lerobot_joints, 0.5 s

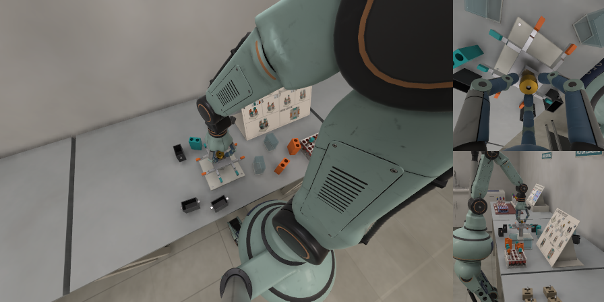R joints -15 3 133 -3 38 -165, 304 85 137, -1 0 -100, -100 -5 1, 38, tips 0 -27 146, 24 13 146, -23 14 147. Torso joints 291. Base. Camera 32 182 665, 45 -21 -87, -42 -91 0
{"j1.pos": -15.3, "j2.pos": 2.9, "j3.pos": 133.4, "j4.pos": -2.8, "j5.pos": 37.6, "j6.pos": -165.3, "grip.pos": 27, "thumb_x.pos": 0.0, "thumb_y.pos": -27.4, "thumb_z.pos": 146.4, "index_x.pos": 23.6, "index_y.pos": 13.3, "index_z.pos": 146.1, "middle_x.pos": -23.4, "middle_y.pos": 13.6, "middle_z.pos": 146.5, "t1.pos": 291.0, "forward.pos": 0.0, "left.pos": 0.0, "turn_left.pos": 0.0}

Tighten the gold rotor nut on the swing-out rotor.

{"j1.pos": -15.2, "j2.pos": 2.9, "j3.pos": 133.5, "j4.pos": -2.5, "j5.pos": 37.5, "j6.pos": -146.8, "grip.pos": 20, "thumb_x.pos": 0.0, "thumb_y.pos": -21.3, "thumb_z.pos": 146.4, "index_x.pos": 20.6, "index_y.pos": 11.3, "index_z.pos": 146.1, "middle_x.pos": -19.4, "middle_y.pos": 10.6, "middle_z.pos": 146.5, "t1.pos": 291.0, "forward.pos": -0.2, "left.pos": 0.0, "turn_left.pos": 0.0}
